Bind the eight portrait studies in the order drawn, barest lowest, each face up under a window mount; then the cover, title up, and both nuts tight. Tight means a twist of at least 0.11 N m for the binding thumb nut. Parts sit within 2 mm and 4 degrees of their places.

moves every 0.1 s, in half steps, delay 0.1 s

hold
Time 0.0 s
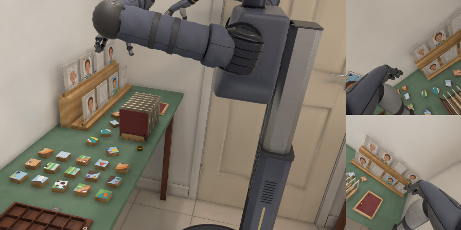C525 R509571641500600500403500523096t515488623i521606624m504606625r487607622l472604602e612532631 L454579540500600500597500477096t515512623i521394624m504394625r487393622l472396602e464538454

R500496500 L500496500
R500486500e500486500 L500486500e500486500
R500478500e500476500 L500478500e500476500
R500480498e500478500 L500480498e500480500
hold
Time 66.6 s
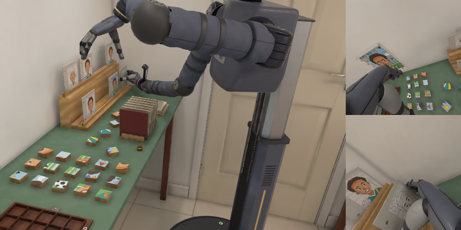C525 R441651683404508525525500597096t515480619i521614619m504613621r487614618l472606601e522625584 L449576507500600500599500515096t515512623i521394624m504394625r487393622l472396602e490534431

R508492498502500506500t500506502
R506480498i500491504
R504468500t498506502r501498501
R510466498
R520470495
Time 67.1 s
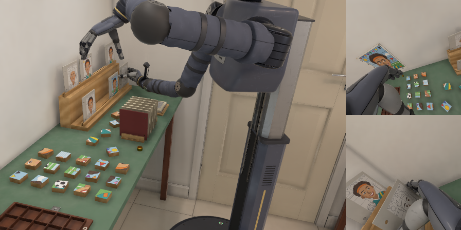C525 R443645683403505525525500597096t516480619i521614620m503612622r488614618l472606601e526626583 L448576507500600500599500515096t515512623i521394624m504394625r487393622l472396602e490534431

R533476488498500494500
R539480478497500486500
R539486472495500476500t498505501m501496501r500497501
R534494466493498470500e601504523
R530500463494498468500e596496535
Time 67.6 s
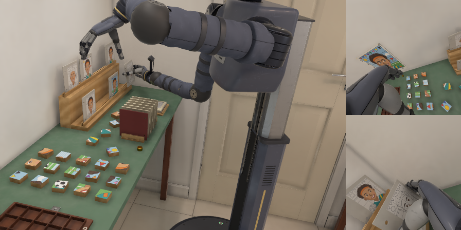C525 R453642676406522525525499597096t515480618i521614620m504612622r488614618l472606601e547629583 L448576507500600500599500515096t515512623i521394624m504394625r487393622l472396602e490534431

R528502463494500466500e580492536
R526502463492500466500
R524502461492498466500
R524502461492498464500e542484536
R524504463492498464500e534484536
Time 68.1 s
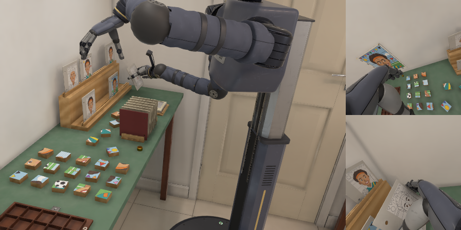C525 R460644665418553522525498597096t515480618i521614620m504612622r488613618l472606601e564626592 L448576507500600500599500515096t515512623i521394624m504394625r487393622l472396602e490534431

R524504465492498466500e521488527
R524504465492500466500t499504501m500495501e509492518
R524504463494500464500
R524506463492498464500
R524508465492498466500
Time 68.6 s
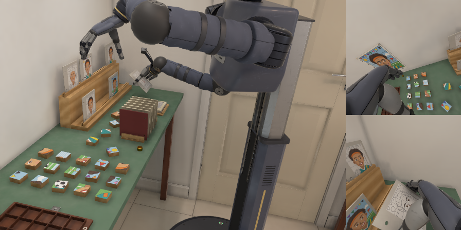C525 R468646655440578517524497597096t515479618i521613620m504611622r488613618l472606601e567624596 L448576507500600500599500515096t515512623i521394624m504394625r487393622l472396602e490534431

R524508465492498466500
R524510465492500464500
R522510465492500464500e479500513
R522510465492500464500e479498515
R522512465492500464500
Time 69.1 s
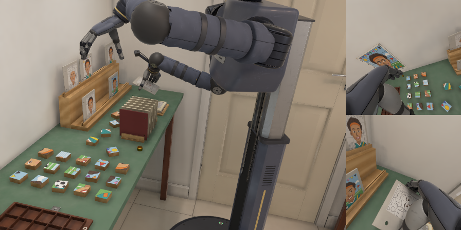C525 R476650645469595510522497597096t515479618i521613620m504611622r488613618l472606601e563624599 L448576507500600500599500515096t515512623i521394624m504394625r487393622l472396602e490534431

R522514465492500466500t499505502i500493503m500496501
R522514465492498466500
R522514467492498468500
R517516473493500472500
R511520482497500482500
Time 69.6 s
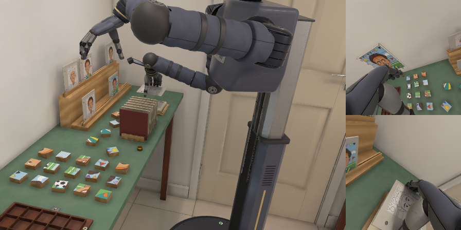C525 R483654635499600503521497598096t515479618i521614620m504611622r488613618l472606601e557625599 L448576507500600500599500515096t515512623i521394624m504394625r487393622l472396602e490534431

R504520490498500490500
R502512496
R500504498
hold
hold
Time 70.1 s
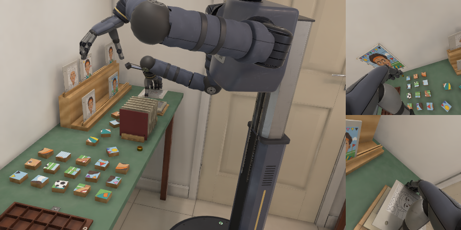C525 R484657634504600503521497598096t515479618i521614620m504611622r488613618l472606601e556625598 L448576507500600500599500515096t515512623i521394624m504394625r487393622l472396602e490534431

R500504500502500506500
R500510498503502512500
R500512498502502510500
R500512500
R500514500
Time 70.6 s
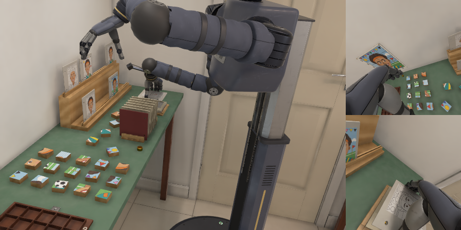C525 R484659634497600504522497598096t515479618i521614620m504611622r488613618l472606601e559626596 L449576507500600500599500515096t515512623i521394624m504394625r487393622l472396602e490534431

R500514500
R500510500
Re504498506
hold
hold
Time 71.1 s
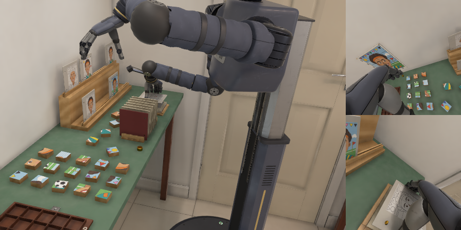C525 R484662634498600504522497598096t515479618i521614620m504611622r488613618l472606601e559626597 L448576507500600500599500515096t515512623i521394624m504394625r487393622l472396602e490534431

R500512500
R500524500
R500530500i500494502
R500528500t498504502i500495502m500497501
R500516500t500501500i500498500m500499500r500499500
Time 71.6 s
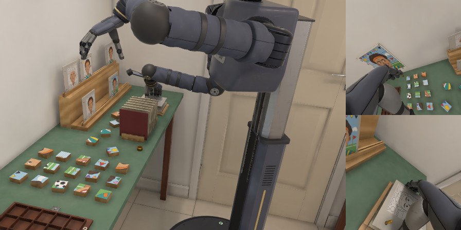C525 R484667634498600504522497598096t515479618i521614620m504612622r488613618l472606601e559626595 L448576507500600500599500515096t515512623i521394624m504394625r487393622l472396602e490534431

Rt500500499i500501500m500501500r500501499l500501499
Rt499499499i500502499m500502499r500503498l500502498
Rt503497498i500503498m500503497r500504498l500504497
Rt503495497i500504497m500504496r500505497l499507495
Rt499494496i500506495m500507495r500506496l500511492
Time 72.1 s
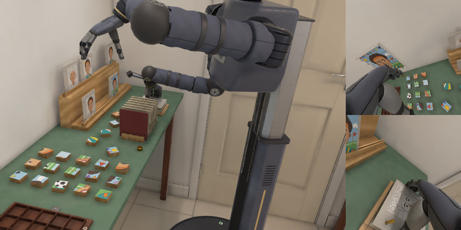C525 R483668634498600504522497598096t518475616i522618618m504615619r488617616l472607601e559626595 L448576507500600500599500515096t515512623i521394624m504394625r487393622l472396602e490534431

Rt497498498i500504497
Ri500501498r500502498
Rl499504496
Ri499499500
hold
Rt500499500
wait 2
R500478498
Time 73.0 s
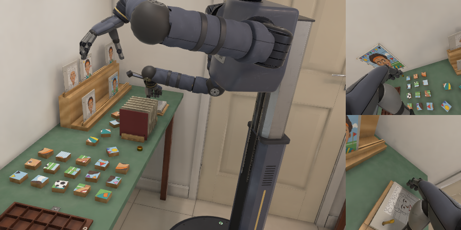C525 R483668634498600504522497598096t515473614i521620615m504621616r488621612l472615594e559626595 L448576507500600500599500515096t515512623i521394624m504394625r487393622l472396602e490534431

R502454498
R500440498502498504500
R500440496502498508500t500499499i500502499m500502499r500502499l499504497e507496512
R502454490501496516500
R505472484501494524500t500499499r500501499l499503497
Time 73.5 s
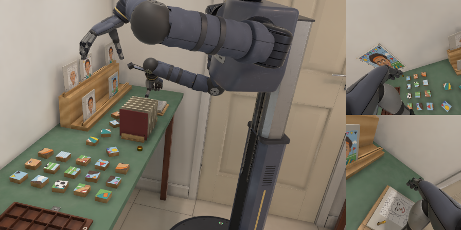C525 R483655633493600505521497598096t515472614i521621614m504622616r487622612l472617593e562625597 L448576507500600500599500515096t515512623i521394624m504394625r487393622l472396602e490534431

R505486478503492530500
R505492476502492532500e566486491
R505494476502490534500e574476510
R503496476504490534500e573470516
R503496476502492534500e569466513
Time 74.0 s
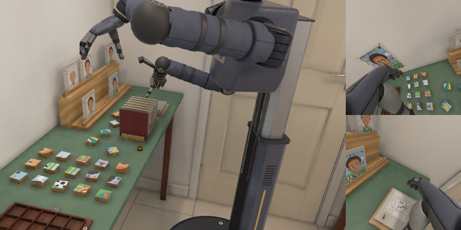C525 R484651627464593505513500599096t514472613i521622614m504623615r487623611l471619591e579621596 L449576507500600500599500515096t515512623i521394624m504394625r487393622l472396602e490534431

R503496476502492536500e566468501
R505496476502490536500e562470495
R505496476502490534500e557472487
R503498476502490534500e551474474
R503498478502490534500e546478466
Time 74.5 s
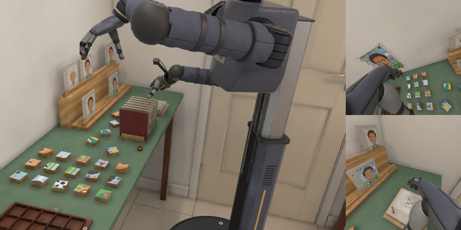C525 R483650621436577503504500600096t514472613i521622614m504623615r487623611l471619591e595613594 L449575507500600500599500515096t515512623i521394624m504394625r487393622l472396602e490534431

R503498478501486530500
R501496476499480526500
R501496478497474522500
R501496480495470516500
R499494482493468512500
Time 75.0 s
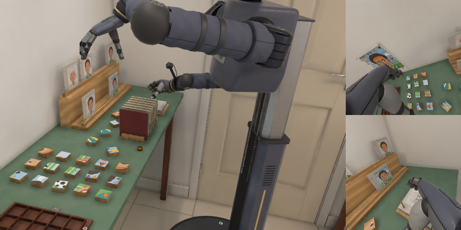C525 R483648614420559488486501599096t514472613i521622614m504623615r487623611l471619591e604606592 L449576507500600500599500515096t515512623i521394624m504394625r487393622l472396602e490534431

R499494482494468510500e513462557
R499494482494466508500e507462558
R499496480494466506500e503466554
R499494480494466508500
R497494482494466508500
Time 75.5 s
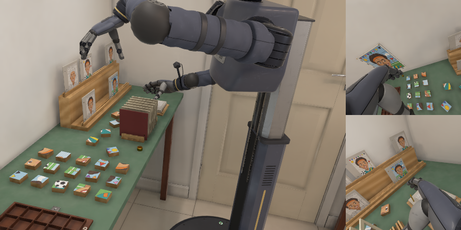C525 R483647607424551460456504590096t514472613i521622614m504623615r487623611l471619591e606597606 L449576507500600500599500515096t515512623i521394624m504394625r487393622l472396602e490534431

R497494482494466508500
R497496482494466508500
R497496482494466508500
R495494482494466508500
R495494480494466508500
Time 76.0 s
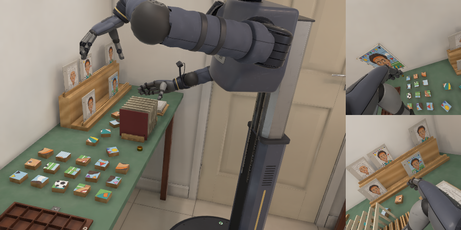C525 R482645601438542434429505570096t514472613i521622614m504623615r487623611l471619591e602592618 L449576507500600500599500515096t515512623i521394624m504394625r487393622l472396602e490534431

R495496480494466508500
R495496480494466508500
R495494480494466508500
R495494478494466508500e461502530
R495496480496466506500e461506526
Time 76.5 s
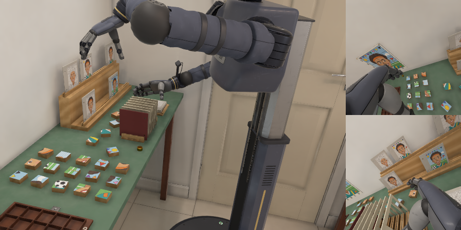C525 R482643595460534415410502544096t514472613i521622614m504623615r487623611l471619591e592591627 L448576507500600500599500515096t515512623i521394624m504394625r487393622l472396602e490534431

R495496484496472506500e463504522
R497496486496478504500e469502519
R498498492498488502500
hold
hold
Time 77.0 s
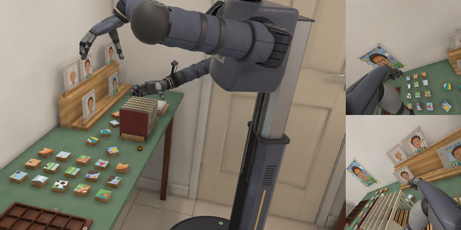C525 R482642591476530407403500525096t514472613i521622614m504623615r487623611l471619591e586592631 L448576507500600500599500515096t515512623i521394624m504394625r487393622l472396602e490534431

R497506484
R491512470
R490512465
R492510468500498500500
R495506472
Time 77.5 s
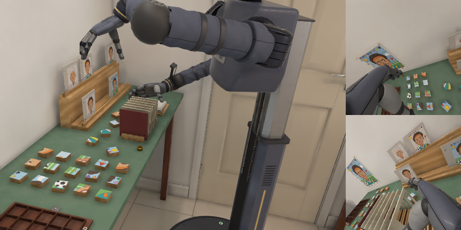C525 R480645585476529407403500525096t514472613i521622614m504623615r487623611l471619591e584595629 L448576507500600500599500515096t515512623i521394624m504394625r487393622l472396602e490534431

R497504480
R498502490
hold
hold
Rt501505504i500495504m500495504r500496503l501497503
hold
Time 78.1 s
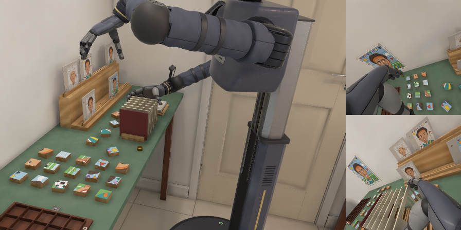C525 R479646581477530407403500524096t514472614i521622614m504622615r487622611l471618591e583596629 L448576507500600500599500515096t515512623i521394624m504394625r487393622l472396602e490534431

Rt500504503i500494504m500494504r500496503l501496503
Rt500498498i500494504m500494504r500496503l500495504
Rt500497497i500499501m500494504r500496503l500496504
Rm500494503r500496503l500496504
R500500498m500494503r500495503l500495504
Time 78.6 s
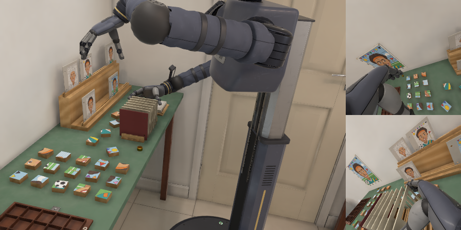C525 R479645581477530407403500524096t515473614i521616619m504613622r488616617l472612597e583596629 L448576507500600500599500515096t515512623i521394624m504394625r487393622l472396602e490534431

Rm500494503r500495503
Rt500501501i500496502m500499500r500493504l500495503
Rt501505503i500494502r500499500
Rt501509504i500493503m500499499r500498501
R502498500498500500500t500509504m500497500r500497501
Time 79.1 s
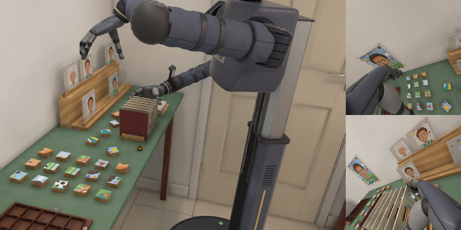C525 R479646581477530407403500524096t515475616i521613620m504610623r488612619l473602603e583596629 L448576507500600500599500515096t515512623i521394624m504394625r487393622l472396602e490534431

R502494504496502502500t499505502i500494503m500496501
R502486506496502502500m500495501r500495502
R502474504
R502466506i500492503
R503468514
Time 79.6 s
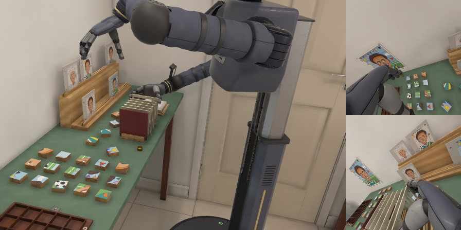C525 R480641582476527407403499525096t516478618i521614620m504610623r487612620l473601604e585594630 L448576507500600500599500515096t515512623i521394624m504394625r487393622l472396602e490534431

R505472524500504498500t497503501r501495501
R506474532500510498500
R506478534502518496500
R507486528506528494500t497502500i501493502r500497501
R505490522506532492500
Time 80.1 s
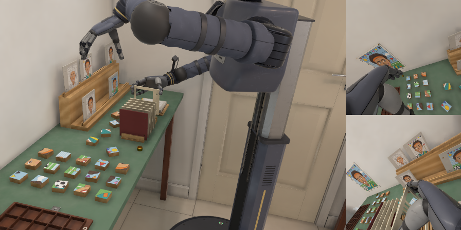C525 R481635590467530410406502534096t515478617i521613620m504609623r488611619l473601604e592587631 L448576507500600500599500515096t515512623i521394624m504394625r487393622l472396602e490534431

R503490520506534492500
R501490520506536492500
R501490520506536492500
R501488520506534492500
R501488520506534492500
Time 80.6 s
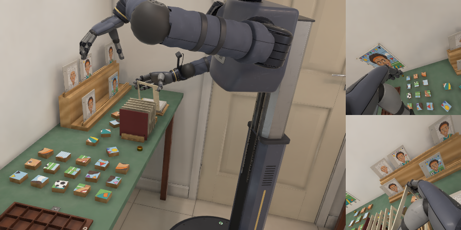C525 R480632597443538427423505563096t515478617i521613619m504609623r488612619l473602604e601585625 L448576507500600500599500515096t515512623i521394624m504394625r487393622l472396602e490534431

R499488518506534490500e515498487
R499486518506534492500e511502488
R499488518506534492500i500493503m500495501e511516477
R499490518506534492500e510528468
R499490518506534492500
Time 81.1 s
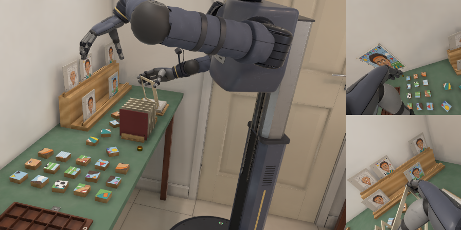C525 R480629603426547452448505585096t515478617i521613620m504609623r488612619l473602604e604587619 L448576507500600500599500515096t515512623i521394624m504394625r487393622l472396602e490534431

R499492518506534490500
R497494518506534490500
R497496520508536492500
R497498520508534490500e476554465
R497502518507532488500e465550476
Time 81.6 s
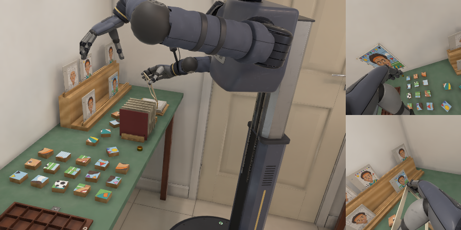C525 R479628609419556481479502598096t515478617i521613620m504609623r488612619l473602603e601600610 L448576507500600500599500515096t515512623i521394624m504394625r487393622l472396602e490534431

R495506520505530484500
R493510522503524478500
R493514524501518472500
R493516524500512468500
R493518524498508464500e436518531
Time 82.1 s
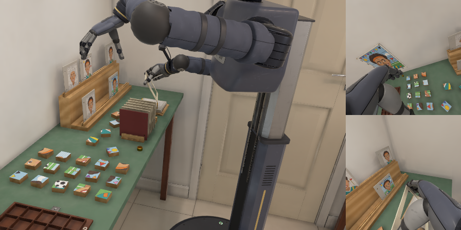C525 R478631616430571501501501600096t515478617i521613620m504609623r488612619l473602603e587611609 L448576507500600500599500515096t515512623i521394624m504394625r487393622l472396602e490534431

R495520524498508464500e434514531
R493520524498508464500e435514525
R493524524496506464500t499501500i499492503r501496501e435514521
R493526524496506464500e435510519
R493528524496506464500e435508517
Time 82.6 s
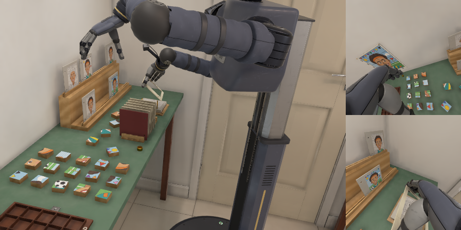C525 R477638623458591502509502600096t516478617i521613620m504609624r488611619l473602603e570614616 L448576507500600500599500515096t515512623i521394624m504394625r487393622l472396602e490534431

R491528524498506464500e435504515
R491528524498506464500e437502513
R493530522496508464500e439500511
R493530522496506466500e441496517
R487522525499506470500e447520475
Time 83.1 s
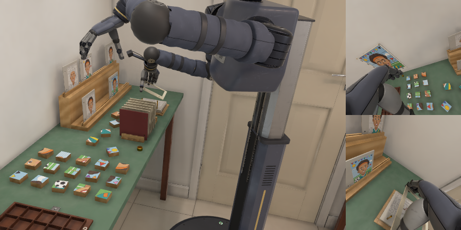C525 R476646629490600500516501599096t516478617i520613620m504609624r488611619l472603603e553614620 L448576507500600500599500515096t515512623i521394624m504394625r487393622l472396602e490534431

R491518524499506474500e449562393
R497522514497506476500t497502500m501496501r501498501e450566369
R502526508497504474500e448538407
R497528514499504472500e450514452
R495532516499504476500e457504472
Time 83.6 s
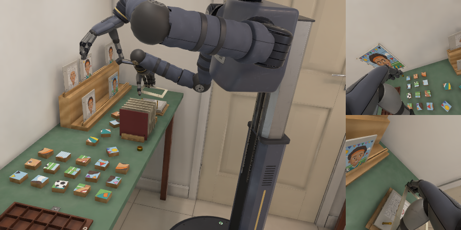C525 R476652634516599497520499598096t515478617i521613620m505609624r488612619l472603603e539625597 L448576507500600500599500515096t515512623i521394624m504394625r487393622l472396602e490534431

R497530512501502486500i500492503r500496501e475502479
R500520506500500494500e489502485
hold
R500500498
hold
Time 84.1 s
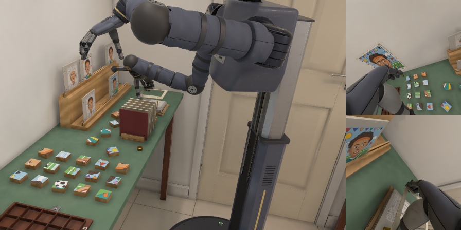C525 R475658636526597497521498598096t515478617i521613620m505609624r488611619l472603603e535626594 L449576507500600500599500515096t515512623i521394624m504394625r487393622l472396602e490534431

hold
R500506502502500506500
R500510504502502510500e509506480
R500510502e503506474
R500512500502500502500e499506480
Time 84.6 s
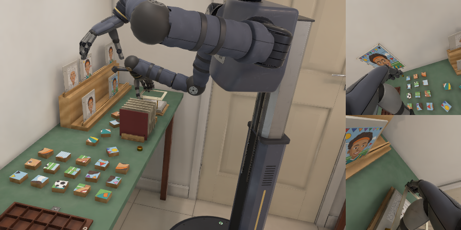C525 R475659636521598497522498597096t515478617i521613620m505609624r488611619l472603603e536627591 L448576507500600500599500515096t515512623i521394624m504394625r487393622l472396602e490534431

R500514500e503504488
R500514500
R500510500
hold
hold
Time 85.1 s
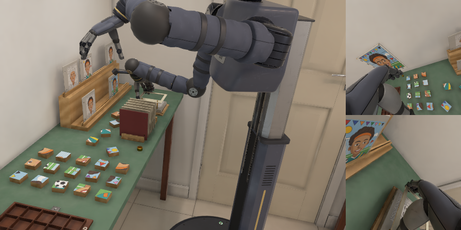C525 R475662636521598498522497597096t515478617i521613620m505609624r488611619l472603603e536627589 L448576507500600500599500515096t515512623i521394624m504394625r487393622l472396602e490534431

hold
R500510500
R500520500
R500526500
R500524500t498502501i501494502m499497500r500498501
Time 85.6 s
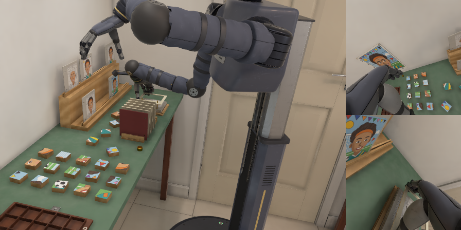C525 R475665636521598498522497598096t515478617i521613620m505609624r488611619l472603603e537627589 L449576507500600500599500515096t515512623i521394624m504394625r487393622l472396602e490534431

R500514500t495501501i500498501m500499500r500499500l500501500
Rt500499500i500501500m500501500r500501500
Rt500498500i500502499m500502499r500502499l500501499
Rt502496499i500504497m500504498r500504498l500503498
Rt501494497i500506495m500510493r500507495l500509494
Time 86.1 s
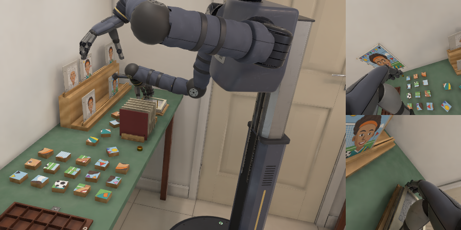C525 R475668636521598498522497597096t514476617i521614619m504611623r488613619l472604602e537627588 L448576507500600500599500515096t515512623i521394624m504394625r487393622l472396602e490534431

Rt501497498m500509494r500507494l500510493
Rt499500498l500508494
Rt500501499l500506495
Ri500501500m500501499
hold
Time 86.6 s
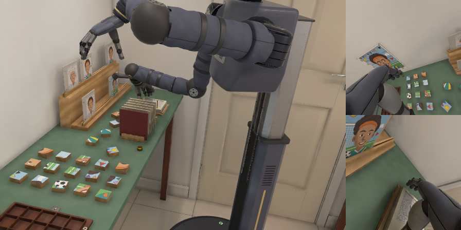C525 R475668636521598498522497597096t515473614i521619615m504620617r488621612l472616593e537627588 L448576507500600500599500515096t515512623i521394624m504394625r487393622l472396602e490534431

hold
R502478500l500501499
R500454500t500501500r500500501l499500500
R496438498500500504500m500499501l499500500
R490434492500500508500t500501501m499500500r500499501l500499500
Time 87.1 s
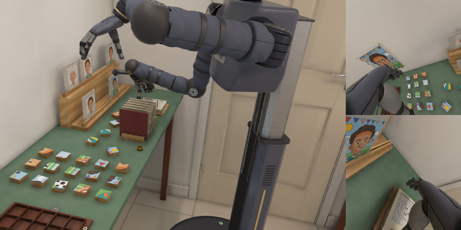C525 R475660636520598498522497598096t515474615i521620615m504621616r488621613l471616593e536627589 L448576507500600500599500515096t515512623i521394624m504394625r487393622l472396602e490534431

R479442481503500514500t500503502i500498501m500499500
R469456471505500522500t500500501m500499501
R462468462507500528500t500503502m500499501
R458474460507500530500t500506503i500498501m500498501e501504474
R456476458506500532500t500499499i500500501m500499500e501504474
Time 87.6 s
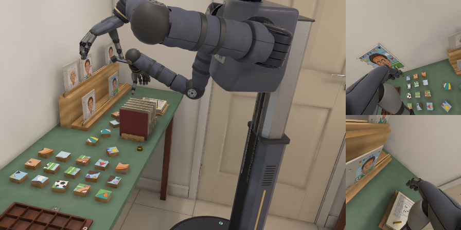C525 R465648628498600503523498597096t515478617i521618616m504619617r488620613l472613595e535628584 L448576507500600500599500515096t515512623i521394624m504394625r487393622l472396602e490534431

R456478458506500532500i500501500m500501500
R456476460508500532500m500501500
R456476460508500532500
R456478458506500532500
R456476458506500534500e506502490
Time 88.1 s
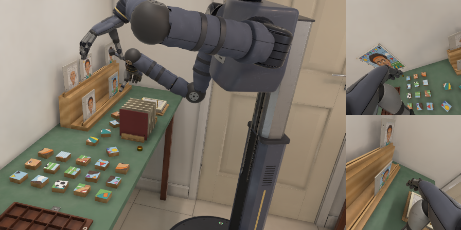C525 R452641617468594510523498597096t515475615i521619616m504620617r488620613l473613595e535629576 L448576507500600500599500515096t515512623i521394624m504394625r487393622l472396602e490534431

R456476460508500534500e507500518
R456478462508500532500e504498534
R456480462506500532500e498496536
R456480460506500532500e494494536
R456480458506500532500e488492537
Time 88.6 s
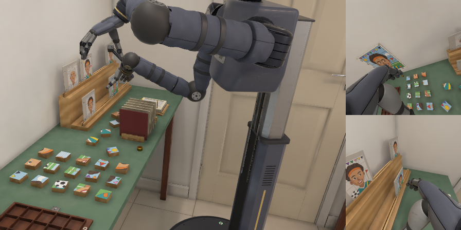C525 R439635606441579516524498597096t515475615i521619616m504620617r488620613l473613595e535628583 L448576507500600500599500515096t515512623i521394624m504394625r487393622l472396602e490534431

R456478458506500532500e482492533
R456478460506500532500e481494511
R454478462506500532500e482498489
R454480458506500532500e479498489
R454480458506498534500e472492505
